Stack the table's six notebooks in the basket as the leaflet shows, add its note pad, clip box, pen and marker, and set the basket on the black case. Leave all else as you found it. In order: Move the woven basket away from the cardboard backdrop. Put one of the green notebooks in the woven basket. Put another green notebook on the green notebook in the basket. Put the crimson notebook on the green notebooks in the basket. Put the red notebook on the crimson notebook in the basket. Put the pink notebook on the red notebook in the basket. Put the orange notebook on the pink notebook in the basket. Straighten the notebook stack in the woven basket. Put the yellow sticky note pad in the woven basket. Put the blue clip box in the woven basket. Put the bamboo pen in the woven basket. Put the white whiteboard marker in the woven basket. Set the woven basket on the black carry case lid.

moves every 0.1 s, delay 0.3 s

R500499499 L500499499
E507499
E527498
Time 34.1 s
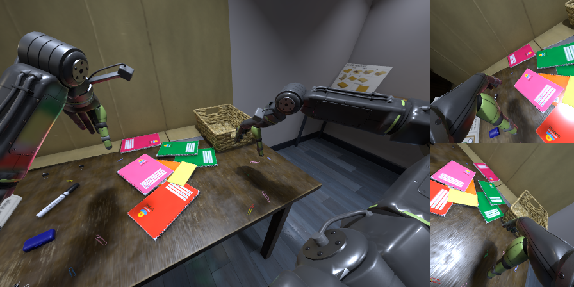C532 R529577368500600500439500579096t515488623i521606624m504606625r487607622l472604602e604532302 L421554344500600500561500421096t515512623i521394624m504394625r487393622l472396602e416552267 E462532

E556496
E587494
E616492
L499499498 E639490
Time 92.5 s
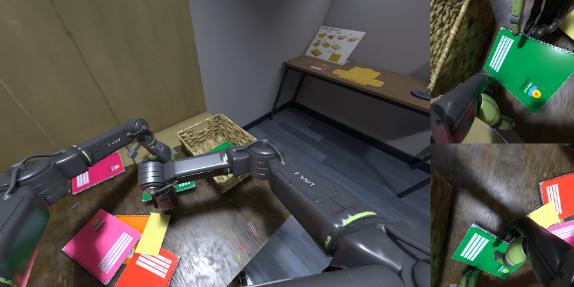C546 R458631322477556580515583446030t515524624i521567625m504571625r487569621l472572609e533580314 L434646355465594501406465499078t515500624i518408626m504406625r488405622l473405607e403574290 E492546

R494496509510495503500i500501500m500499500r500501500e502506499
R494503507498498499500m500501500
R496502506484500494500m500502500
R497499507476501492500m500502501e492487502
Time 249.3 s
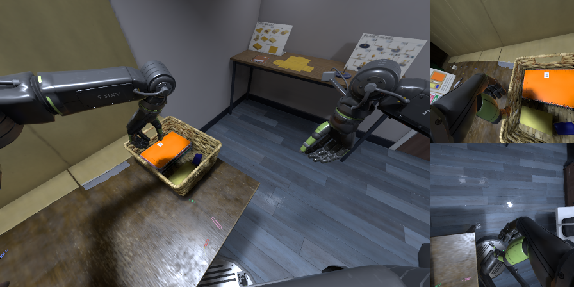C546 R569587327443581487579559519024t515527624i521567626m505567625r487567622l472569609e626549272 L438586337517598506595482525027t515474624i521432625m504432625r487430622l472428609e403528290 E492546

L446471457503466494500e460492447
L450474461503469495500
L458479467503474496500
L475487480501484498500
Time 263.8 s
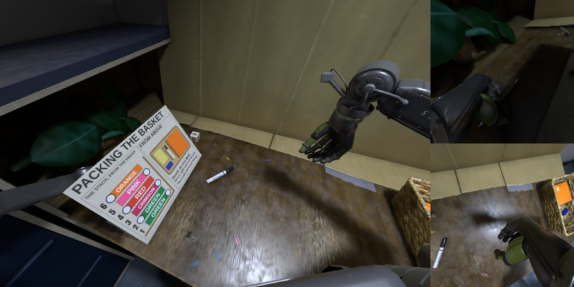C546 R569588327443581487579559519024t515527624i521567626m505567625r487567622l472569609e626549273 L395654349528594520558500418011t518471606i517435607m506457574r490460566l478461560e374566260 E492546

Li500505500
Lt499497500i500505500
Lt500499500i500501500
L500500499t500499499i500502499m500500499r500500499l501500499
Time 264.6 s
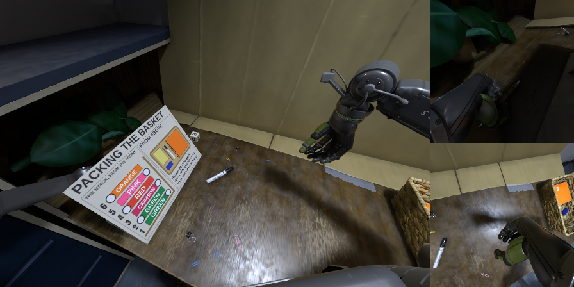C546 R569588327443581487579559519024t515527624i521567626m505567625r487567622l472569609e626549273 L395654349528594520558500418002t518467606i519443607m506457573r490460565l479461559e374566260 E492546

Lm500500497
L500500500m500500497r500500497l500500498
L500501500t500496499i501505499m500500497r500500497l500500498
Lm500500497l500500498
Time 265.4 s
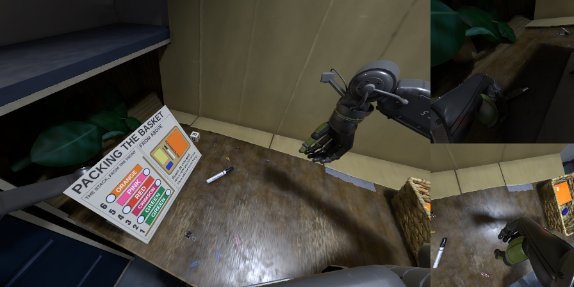C546 R569588328443581487579559519024t515527624i521567626m505567625r487567622l472569609e626549273 L395654350528594520558500419000t518465605i519445607m506457566r490460559l479460553e374566260 E492546

Lm500499498r500499499l500499499
hold
hold
Rt500496501i500505501m500496498r500499499 Lr499498499
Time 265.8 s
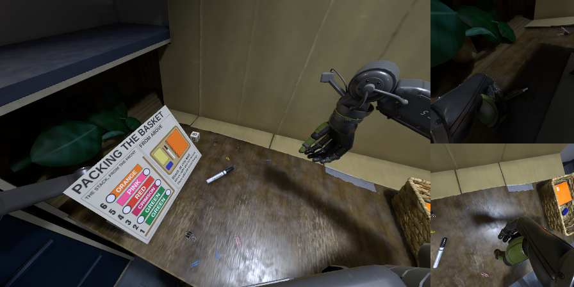C546 R569588328443581487579559519024t515527624i521567626m505567625r487567622l472569609e626549273 L395654349528594520558500419000t518465605i519445607m506455562r490458556l478458551e374566260 E492546

Rt500484502i498518502m500484486r501488493l501495499
Rt500472501i496531500m501479469r502477476l505478488
Rt500468498i495531497m502482460r502475457l507469468
Rt500475496i496521496m501494466r502488458l506477459
Rm501499481r501497471l501494467
Rl500500484
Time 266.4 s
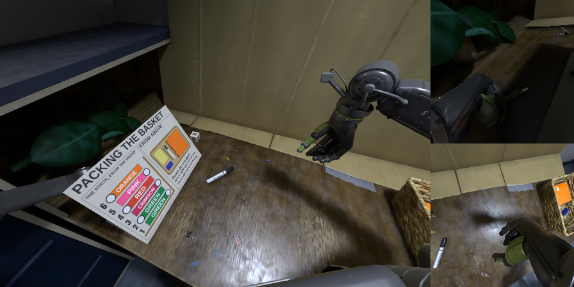C546 R569588328443581487579559519047t515507627i518591627m505547602r488548605l476553602e626549273 L395654349528594520558500419000t518465605i519445607m506455562r490457556l478458551e374566260 E492546

Rm500500497l499502494
Rr500500498l500501497
Rt500506502i500497501l500500497 L500500499
R493504501501494498500t501516501i500488502 L502491498
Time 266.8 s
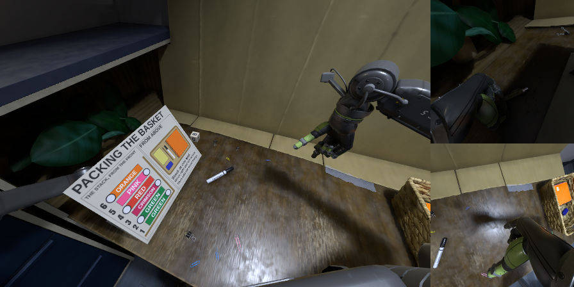C546 R569588328443581487579559519072t515488623i515606624m506544575r490540567l479539562e626549273 L395654349528594520558500419000t518465605i519445607m506455562r490457556l478458551e374566260 E492546

R484511504501487496500t500517498 L505479495
R476517507502480494500t500512496i499487497 L509472493498503494500t501497499i501504498
R472519509504476493500t500509491i500489491 L512474489495506486500t501499500i500502499
R468522510505474493500t501511485i501487483 L511470488493503482500t501498500i501503499m500500501r500500501
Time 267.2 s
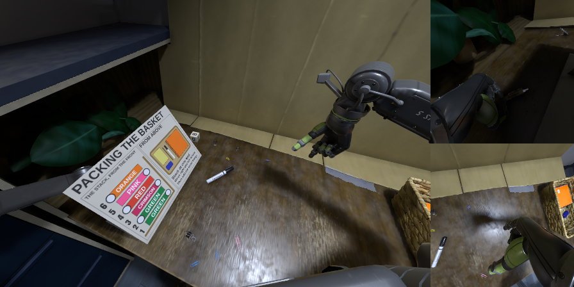C546 R566590328447583482578556526053t515502624i515595626m506544574r490540566l479539560e625549276 L396650349528594520558500418000t518465605i519445607m506455562r490457556l478458551e373564259 E492546

R465525510506472492500t501511487i501489486 L508461486492495484500t501497499i501504498
R464527509507470492500t501511491i501490491 L506454484490489488500t501496498
R462528509508469494500t499501499i499500501 L505451483489485492500t501495497i501505497
R461528509508469495500t500508498i501493498m500500498r500500498l500501498 L504449484489483494500r500500499
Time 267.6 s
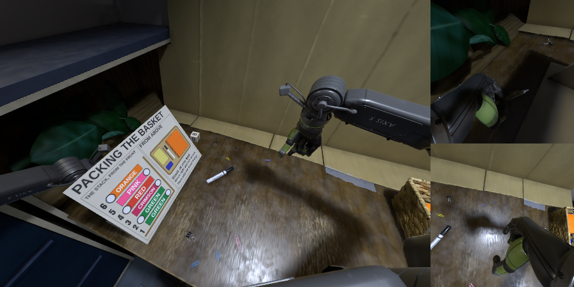C546 R552602333469590470565544563028t516517608i516577609m506544574r490540566l479539560e617550289 L402634342549586511557478420000t518465606i519445608m506455563r490457556l478458551e370555253 E492546

R461527509509470495500t500501499i500497498m500499500r499500500l501500500 L502450484489483495500t501493498i501506497
R462527509510470496500t501508497i502490495m500500499r500500498l500500499e478508521 L500450484490482494500m500500499
R464527508511469498500t500499500i500499500m500500501r500500501l500500501 L500450485490481493500
R465527509511469499500t501503499i501494499m500500499r500500499l500500499 L500450484491481493500
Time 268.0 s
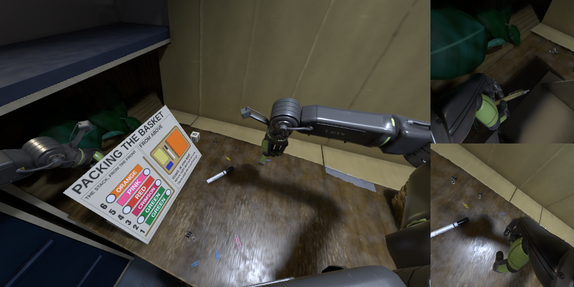C546 R536614337490595471532530590019t516523606i517571607m506543573r490540565l479539559e606554301 L403614336554583511571462441000t519465606i519445608m506455563r490457556l478458551e368548246 E492546

R466528509511469501500t500498501i499503502m500500501r500500501l500500501 L502450484492480493500e500486492
R466527509511469502500 L506451482493476496500
R466526508511470503500t500498501 L514453478494471502500
R467525508510471504500 L523456475495468507500
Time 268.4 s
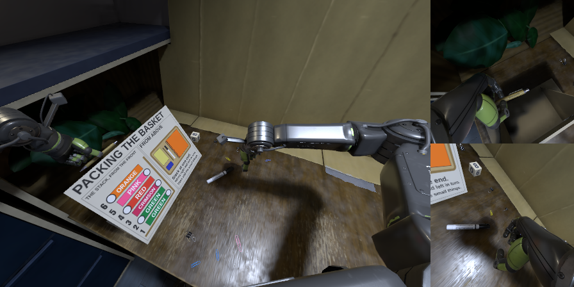C546 R522625341502598482493518598015t517525605i517567606m506543573r490540565l478539559e598560308 L403595330558579517579450465000t519465607i519445608m506455562r490457556l478458551e367543241 E492546

R471524508508474504500 L528460475495466512500
R479518507506480504500 L530464477494466514500e523457536
R490508504504490503500 L528468480493469513500e530451535
L521475484494476510500e528458525
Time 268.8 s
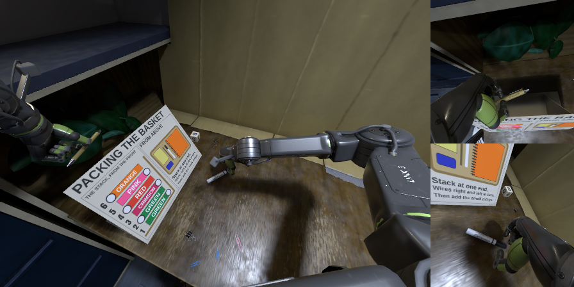C546 R507637345502600498448503586019t517523606i517571608m506544574r490540566l478539560e592566311 L412575320535587536590458513000t519464607i519445608m506455562r490457556l478458551e370533246 E492546

L511486491497487505500e517477512
Re500497501 Lt500495497
Lt500496497i500505497
Lt500498498i500503498m500500501r500500501
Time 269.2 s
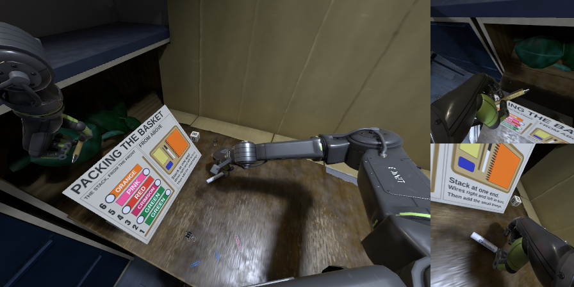C546 R505638346500600500444500583019t517523606i517571608m506544574r490540566l478539560e590567310 L418567315514592537586470540000t519465607i519445608m506455562r490457556l478458551e379517256 E492546

Lm500500502r500501502l501500502
Lm500500503l501501502
Lm500500503r500501502l501501502
R502499500 L502499499
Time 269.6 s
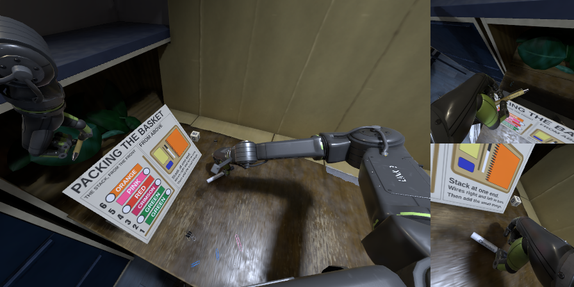C546 R505638346500600500444500583019t517523606i517571608m506544574r490540566l478539560e591566311 L418567315515592537586470541000t518465606i519445608m506455563r490457557l478458551e380517256 E492546

hold
hold
hold
R502510500500501500500
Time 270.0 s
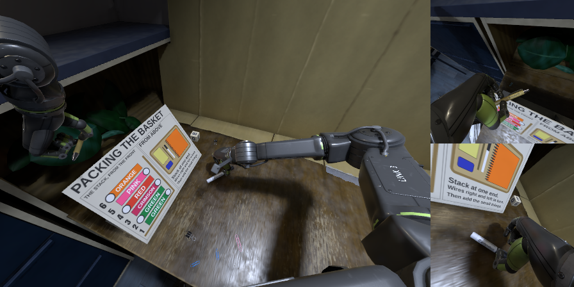C546 R505638346500600500444500583019t517523606i517571608m506544574r490540566l478539560e591566311 L418567315515592537586470541000t518465606i519445608m506455566r490458559l479460553e380517256 E492546

R504521501500502500500
R503527501500502500500
R502527500500502500500
R501522499
R501516499
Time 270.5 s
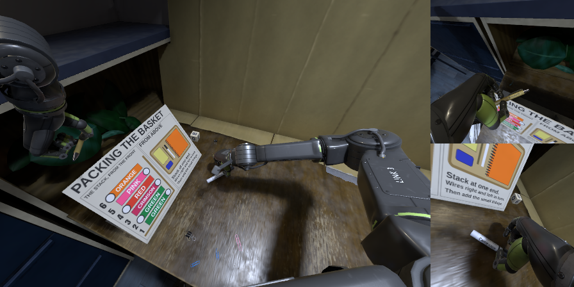C546 R506645347500600500446500584019t517523606i517571608m506544574r490540566l478539560e590571310 L418567315515592537586470541000t518465606i519445608m506455566r490458559l479460553e380517256 E492546

R501507499
R501502499
hold
hold
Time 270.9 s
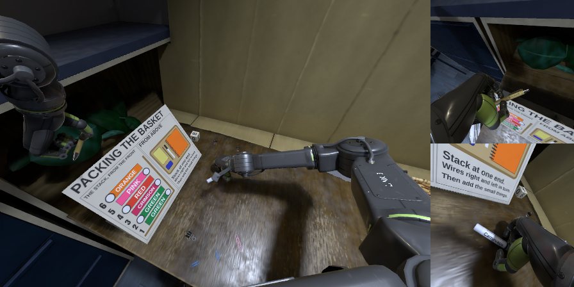C546 R507653347500600500447501585019t517523606i517571608m506544574r490540566l478539560e589575309 L418567315515592537586470541000t518465606i519445608m506455566r490458559l479460553e380517256 E492546

Rt501505500i501495500
hold
hold
Rt500502500i500495500
hold
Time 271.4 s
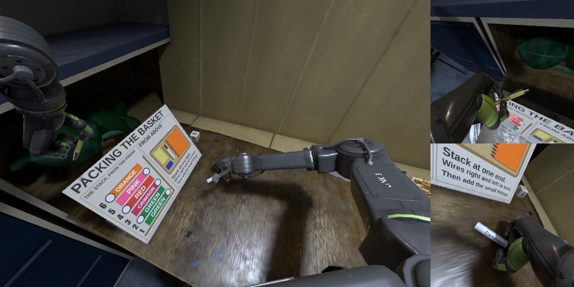C546 R507653347500600500447500585014t517526606i518567607m506544574r490540566l478539560e589575309 L418567315515592537586470541000t518465606i519445608m506455566r490458559l479460553e380517256 E492546

Rt500502500i500495500
Rt500503500i501495500
Rt500503500
Rt500503500i501495500
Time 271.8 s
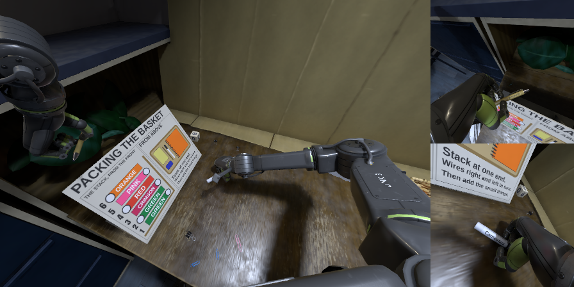C546 R507653347500600500447500585009t517529606i518563608m506544574r490540566l478539560e589575309 L418567315515592537586470541000t518465606i519445608m506455566r490458559l479460553e380517256 E492546

Rt500499500i500499500
R500500499t500502498i500498498m500500499r500500499l501500499
Rt501505497i501496497m500500497r500500497l501500497
Rt501506497
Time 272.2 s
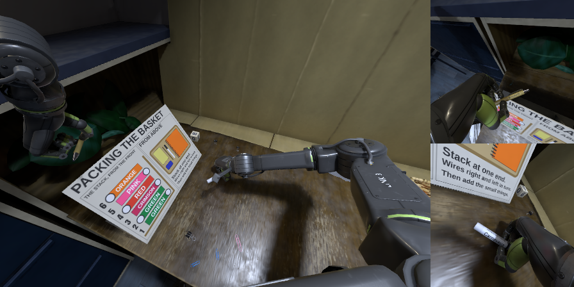C546 R507653347500600500447500585006t517530607i519559608m506544574r490540566l478539560e589575309 L418567315515592537586470541000t518465606i519445608m506455566r490458559l479460553e380517256 E492546

Rt501505498i501494498m500500497r500500497l501500497
R500500499m500500497r500500497l501501497
Rm500500497
R501501499m500500497r500500497l500500498
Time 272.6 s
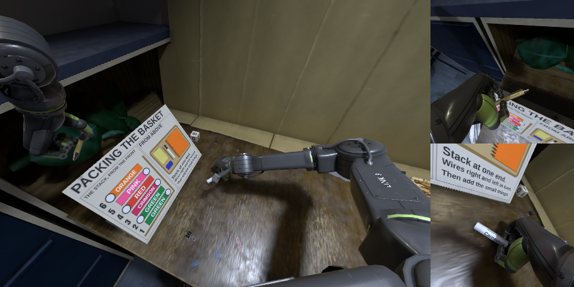C546 R506653347500600500447500585003t518533606i519559607m506544570r490540562l479539556e589575309 L418567315515592537586470541000t518465606i519445608m506455566r490458559l479460553e380517256 E492546

Rt500504498m500500497r500501497l500500498
hold
Rm500500497r500501498l500501498
hold
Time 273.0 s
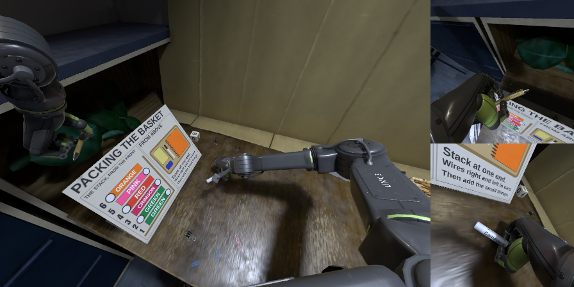C546 R506653347500600500447500585003t518533606i519559607m506544567r490540559l479540554e589575310 L418567315515592537586470541000t518465606i519445608m506455566r490458559l479460553e380517256 E492546

hold
R501486499m500501498r499501499l500501499 L515504500501495503500e513488513
R502470499499501499500 L532509502503488506500e530474526
R507454499498503499500 L547512505504479508500e550470543
